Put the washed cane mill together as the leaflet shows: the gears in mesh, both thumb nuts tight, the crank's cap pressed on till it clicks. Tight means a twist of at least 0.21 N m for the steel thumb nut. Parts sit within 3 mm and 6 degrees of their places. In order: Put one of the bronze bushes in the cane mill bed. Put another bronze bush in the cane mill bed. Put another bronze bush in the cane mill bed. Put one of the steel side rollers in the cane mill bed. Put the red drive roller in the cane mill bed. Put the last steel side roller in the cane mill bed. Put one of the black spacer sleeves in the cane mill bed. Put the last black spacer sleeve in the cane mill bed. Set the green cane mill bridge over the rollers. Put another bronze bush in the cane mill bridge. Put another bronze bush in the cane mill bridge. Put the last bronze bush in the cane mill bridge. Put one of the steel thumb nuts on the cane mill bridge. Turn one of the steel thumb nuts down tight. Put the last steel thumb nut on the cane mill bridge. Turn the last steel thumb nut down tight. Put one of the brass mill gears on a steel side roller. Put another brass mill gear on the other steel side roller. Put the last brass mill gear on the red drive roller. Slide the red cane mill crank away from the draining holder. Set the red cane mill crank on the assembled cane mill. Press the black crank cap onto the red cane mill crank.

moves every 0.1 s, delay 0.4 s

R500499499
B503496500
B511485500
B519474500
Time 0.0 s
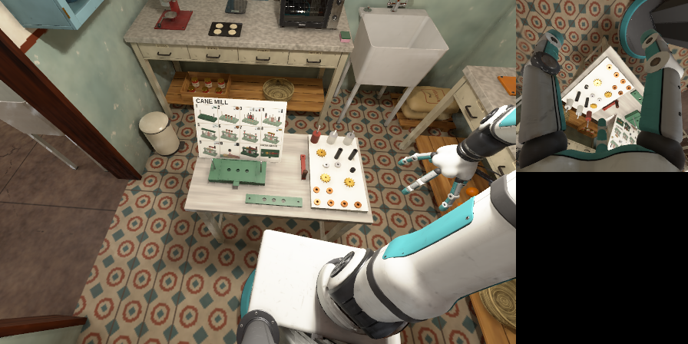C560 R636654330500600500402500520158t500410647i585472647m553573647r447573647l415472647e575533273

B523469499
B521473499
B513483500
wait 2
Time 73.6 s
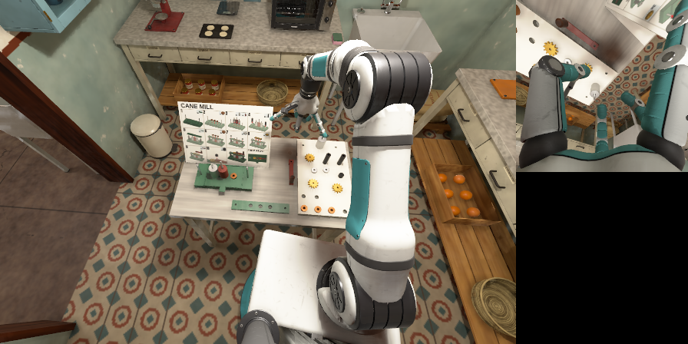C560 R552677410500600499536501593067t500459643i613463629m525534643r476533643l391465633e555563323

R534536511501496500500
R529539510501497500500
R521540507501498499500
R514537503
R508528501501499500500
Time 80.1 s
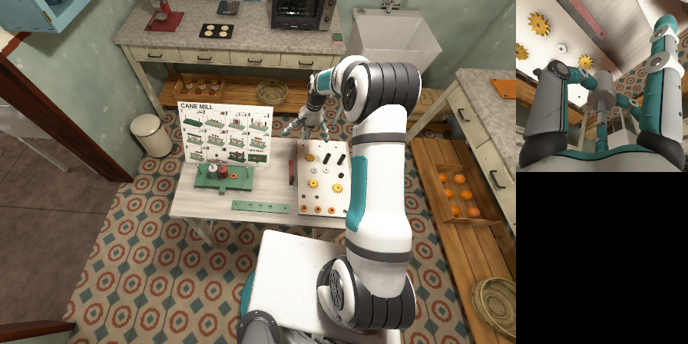C560 R550688407500600501519499598037t500475632i600468640m515522632r484522633l411471645e552564324

R458487480500497500500
R457490480500497500500
R457492480500496500500
R458494480500496501500
R458498480499497501500
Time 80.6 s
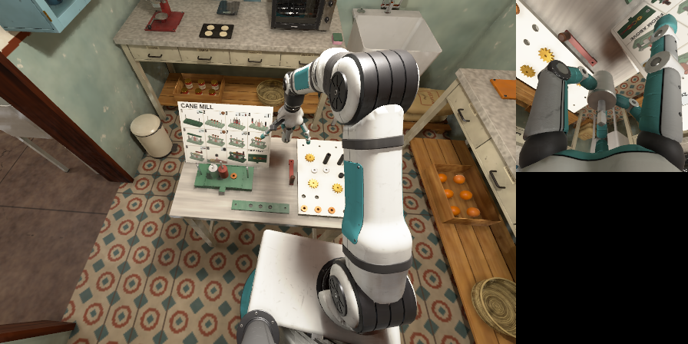C560 R529681398500600500514500599037t500475632i600468640m515522632r484522633l411471645e542556316

R458502480499497500500
R458507480500497500500
R460513481500497501500
R464520482500497501500
R468526485500497501500
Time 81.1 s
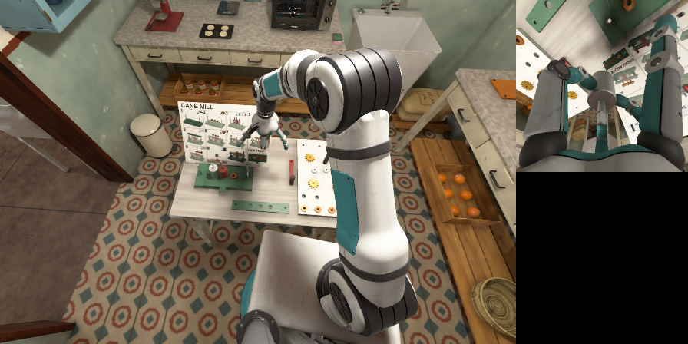C560 R505679388501600500507500600037t500475632i600468640m515522632r484522633l411471645e532554312

R474533487
R480537489500499500500
R487538492
R493536495501499501500
R497527497
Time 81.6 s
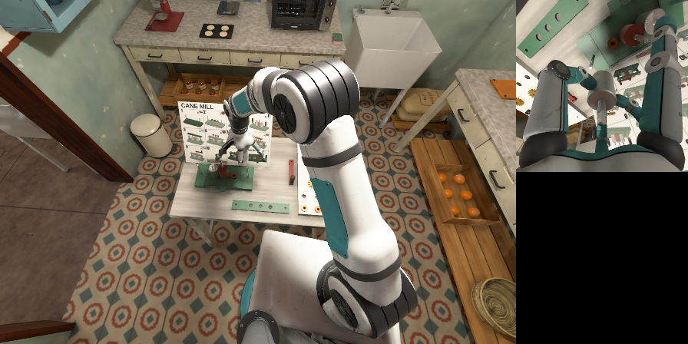C560 R484692379500600500502500600037t500475632i600468640m515522632r484522633l411471645e520562313

R500516498
R501506498r508491493
hold
R501497499
hold
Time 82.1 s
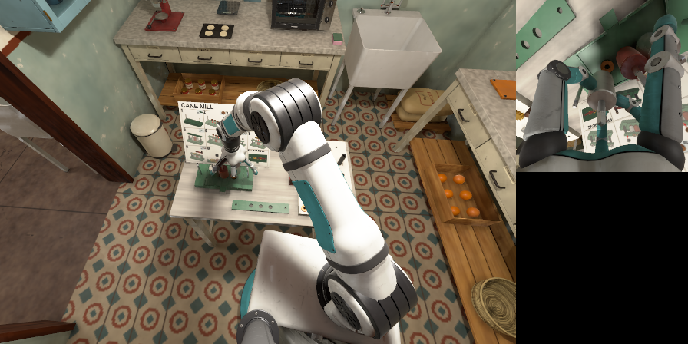C560 R478711376500600500500500600037t500475632i600468640m515522632r484522633l411471645e514573318

hold
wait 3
R495497498499500500500
R490498498
R491500498
R496501499
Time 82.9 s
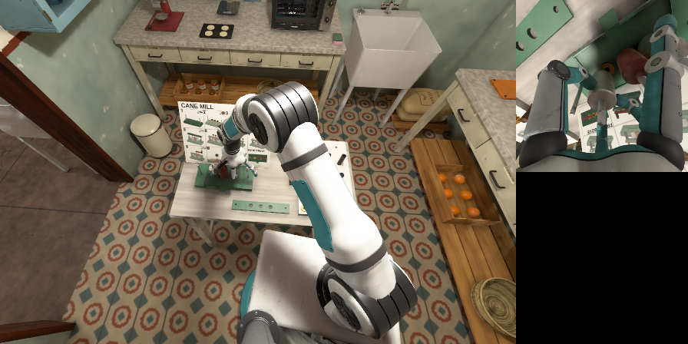C560 R478713376500600500500500600037t500475632i600468640m515522632r484522633l411471645e514573319

R500501499
R501500499
R501500499
R501502499
R501503499
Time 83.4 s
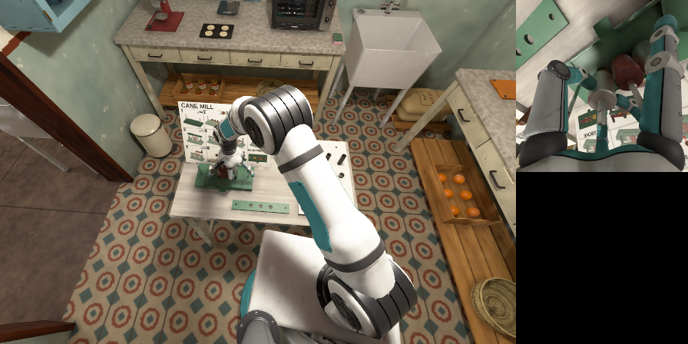C560 R475714376500600499500501600037t500475632i600468640m515522632r484522633l411471645e512576319

R501504499t500511493m493493495
R500504498
R501503498
R501500499
R501498499
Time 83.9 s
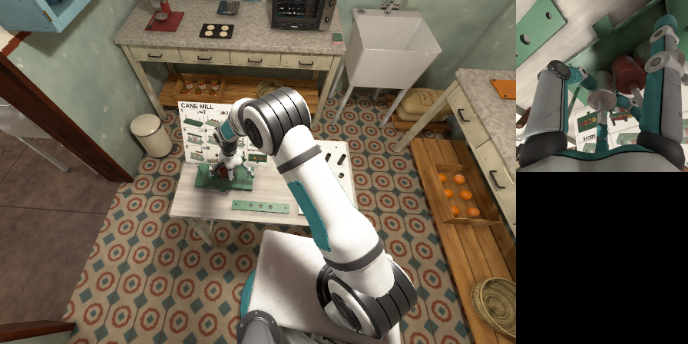C560 R475717376500600499500501600037t500475632i600468640m515522632r484522633l411471645e512578320

hold
hold
hold
hold
R501498498
hold
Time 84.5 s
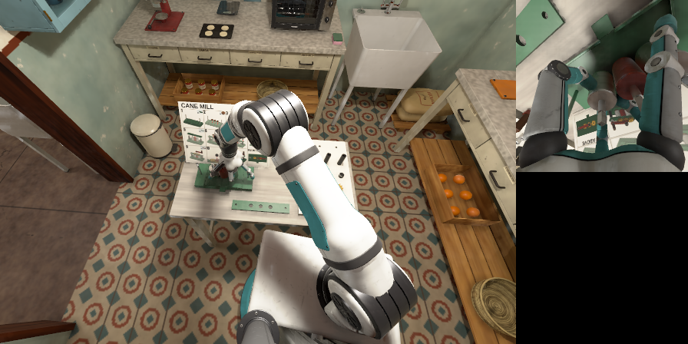C560 R475719376500600499500501600037t500475632i600468640m515522632r484522633l411471645e511579320

hold
R501499499t500508495m495494496r506492495
Rt500503499m498498499r502497499
Rt500499500m500501500r500500501
Rr500501500
Rt500499499m500501499r500501499
Rm500501499r499501499
Rt500497500i501500499m502502500r498502500l498499499
R501497498t500496500m503503501r497503500
R501491498t500496500i502499499r498502500l497499499
R501483499t500498500i507498495m501501500r500501500l489497494
R501471500i509497493l487496492
R504461500l487496492
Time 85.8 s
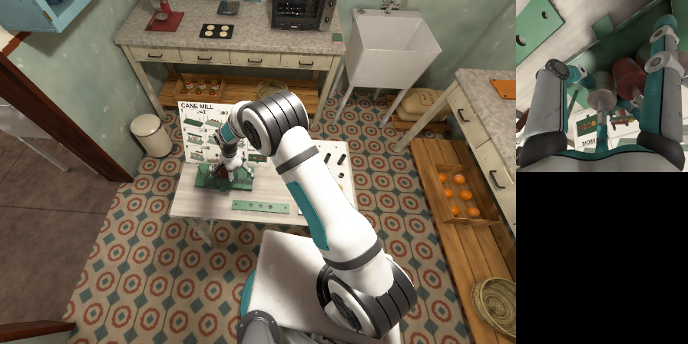C560 R475719376500600499500501600045t500470633i600468640m517525632r482525633l410471644e511579320

R510455500i505498496l489496492
R517452502500501500500i504499496l491497493
R527456504i504499496l493498494
R536463506499502500500i503499497
R543472507
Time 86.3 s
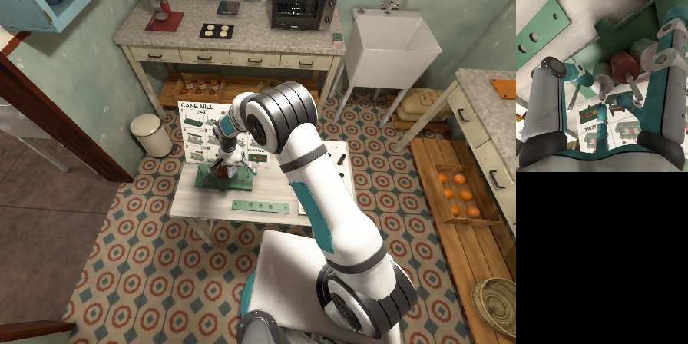C560 R477702376500600499500501600047t500469633i609465633m518526632r482526633l395466635e516567315

R548481508500502500500l498499499
R550490508
R551496508500502499500
R552501508500503499500
R552504509l499500499
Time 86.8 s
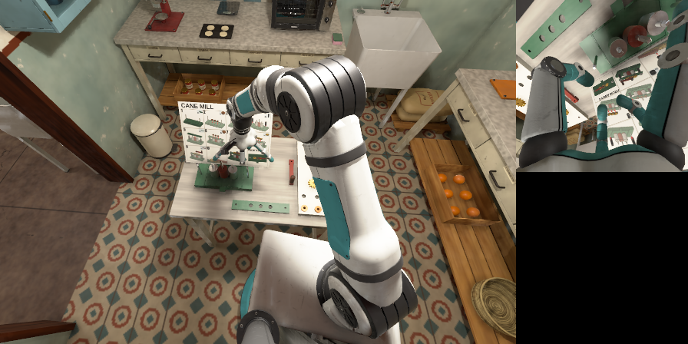C560 R494685380499600499503501600047t500469633i612464630m518526632r482526633l388464630e529554311

R552508508500502499500
R551511508501502499500
R550513508501502500500
R550514508500502500500
R549516508500502499500
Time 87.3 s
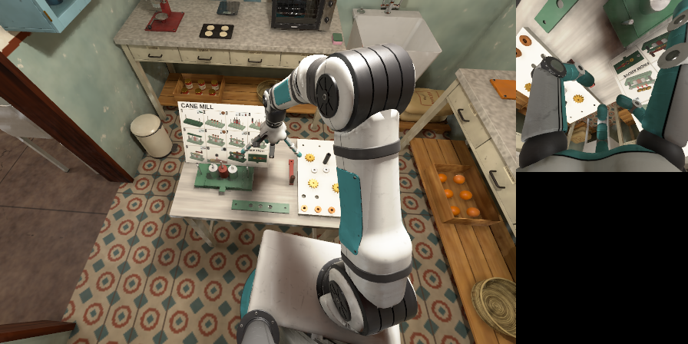C560 R522685385499600499507501600047t500469633i612464629m518526632r482526633l389464631e542553313

R548517508501502499500
R548518508501503499500
R548519507
R547521507500502500500
R546522507500502500500
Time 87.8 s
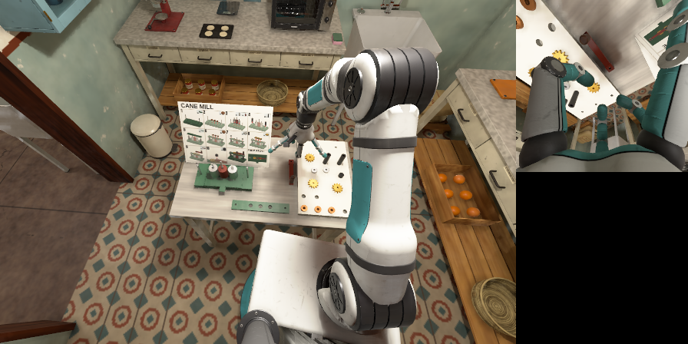C560 R552695391500600499511501599047t500469633i612464629m518526632r482526633l389464631e554559320

R543521507501502499500
R537520506
R527515503501501500500
R517510501
R508505500
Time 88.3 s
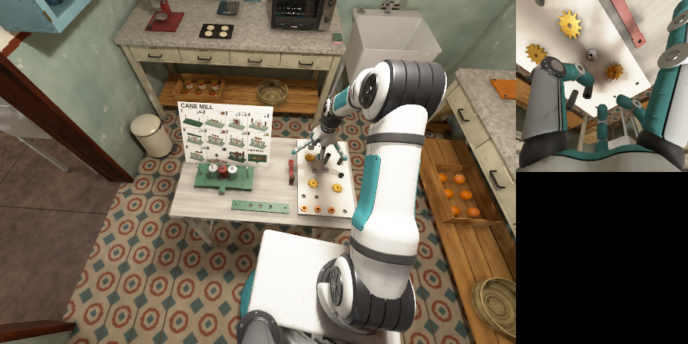C560 R578707395500600499515501599047t500469633i612464629m518526632r482526633l389464631e567569327

hold
R500499499
hold
hold
hold
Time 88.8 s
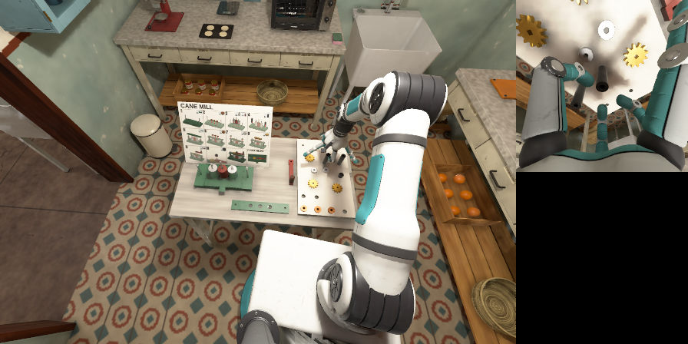C560 R586713397500600500516500599047t500469633i612464629m518526632r482526633l389464631e571575329

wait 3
R501506499t500502500m498497500r502497500
R500513499t500504500m498496500r503495500
R500515499
R501513499m497496500r503495500
R501510499t500503500m497496500r503495500
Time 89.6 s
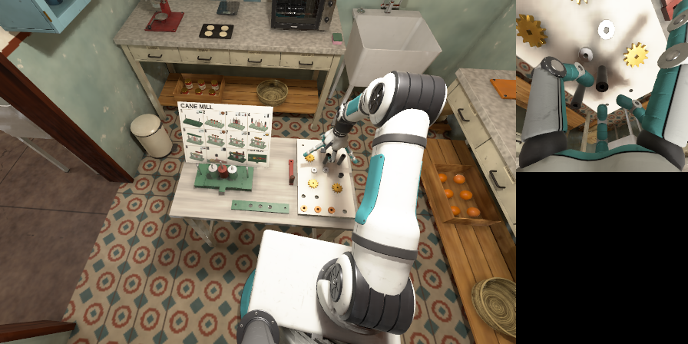C560 R586714397500600500516500599047t500469633i612464629m518525632r482525633l389464631e571575330

R500506499t500506500r503496500
Rm497496500r503495500
R501500499t500505500m497496500r503495499
Rt500504500m497496500r503495499
Rt500504500m497496500r504496500
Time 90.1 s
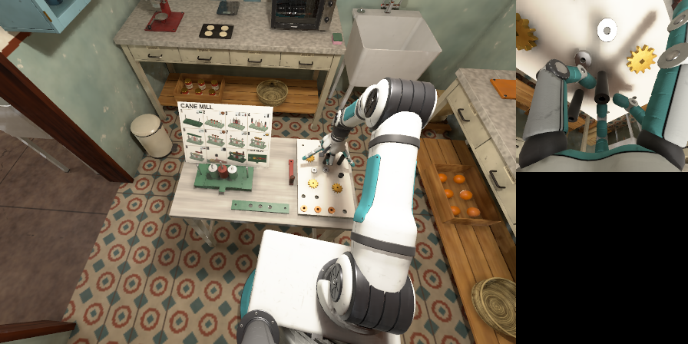C560 R586721397500600500516500599031t500476633i612464629m514519632r487518633l389464631e572580332

Rt500505500m497496500r503496500
Rt500505500m497496500r503496500
Rt500501499m500500499r501499499
Rt500503497i498500501m498498497r502497497l499500499
R500498499t500505495i494502505m497496496r504495495l503501502
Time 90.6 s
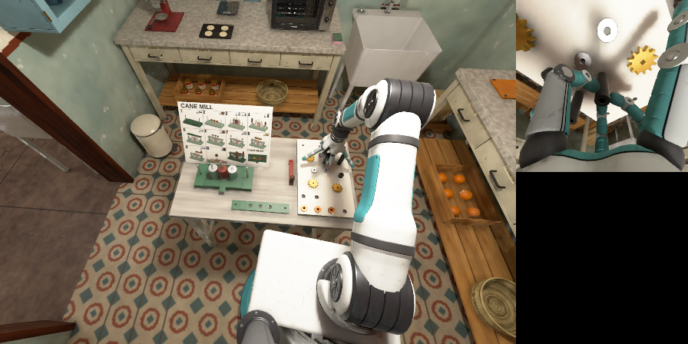C560 R586721397500600500516500599019t500482633i612464629m510514633r491512633l389464631e572580332

R500491499t500507495m496495496r504495495l506502505
R500483499i494502505l507502505
R501474498i494502505r504495496l504501503
R499467499i494502505l502500501
R490465501i494502504
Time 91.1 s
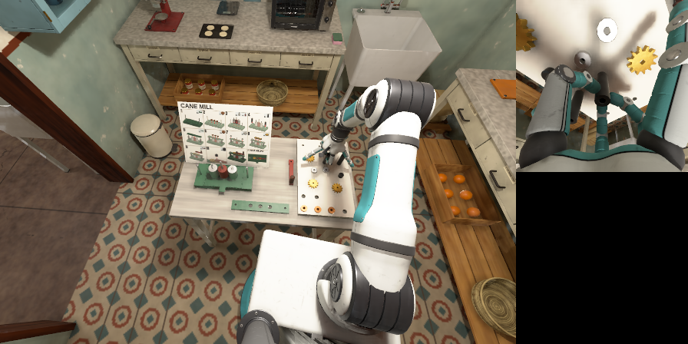C560 R586719397500600500516500599016t500483632i608465633m510513632r491512632l394466635e572579331

R479467503499501500500i494502504l499500499
R467472504i494502504
R458478504500501500500i493502504l497499498
R453482504i493502504
R452485503
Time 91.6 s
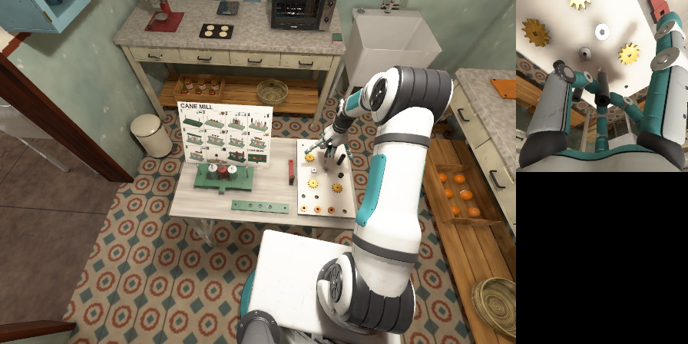C560 R581703398500600500517500599016t500483632i599468640m510513632r492512632l403468642e568568326

R452488502500501500500i496501502
R452489501
R451490500500501501500
R451491498
R451493497
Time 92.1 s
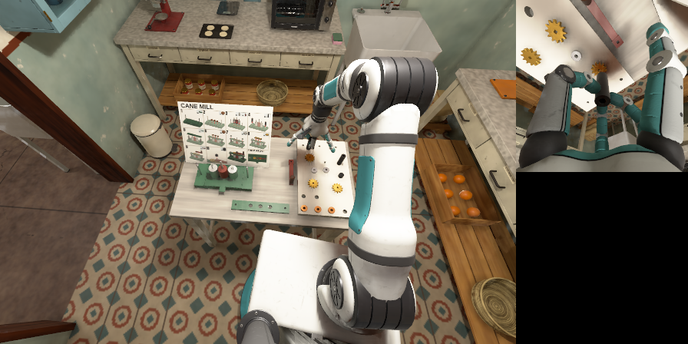C560 R556694400501600500518500598016t500483632i591470644m510513632r492512632l403468642e555563323

R450494496500501501500
R450494496
R451495495500501500500
R451496493
R451496493
